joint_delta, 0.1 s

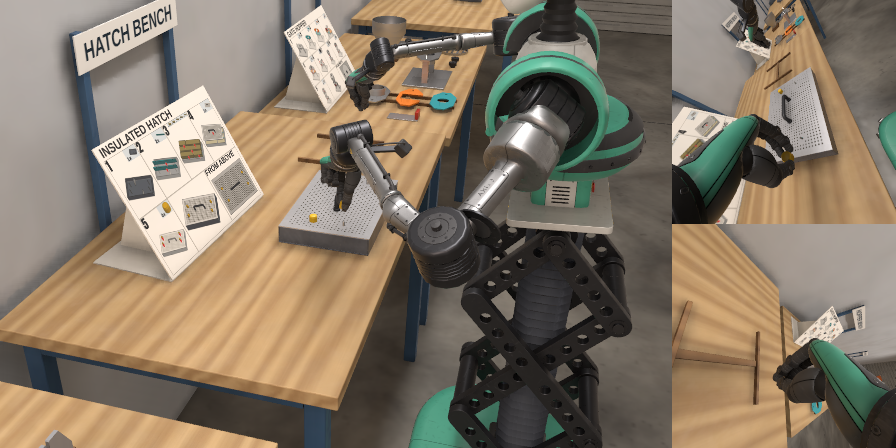R joints 57 74 -63 104 33 -82 59, 490 -478 138, -14 -35 -93, 85 -53 7, 0, tips 15 48 122, 24 51 126, 5 46 123, -10 43 56, -22 42 51. L joints 39 56 -45 125 73 -62 -18, 394 94 137, 9 -2 -100, -32 95 -5, 10, tips 15 -35 124, 24 -60 125, 6 -60 125, -10 -42 56, -22 -42 51. Torso joints 305. Base. Camera 61 1415 831, 22 -85 -48, -96 -26 1

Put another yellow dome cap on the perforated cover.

R500501500501500500500501t503524487i496484493m500490494r500500500l500500501 L549383448418476445501490t500491497i499505498m500504499r500501501l500500500 B500500500
